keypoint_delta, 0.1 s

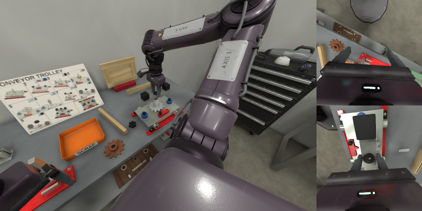R -13 373 513, 0 100 0, -63 0 78, 42. L -249 315 12, 0 100 0, -46 0 -89, 110. Camera 538, 0 68 74, 100 0 0

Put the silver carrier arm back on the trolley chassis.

R500501500495500507507500491 L500500500500500500500500500
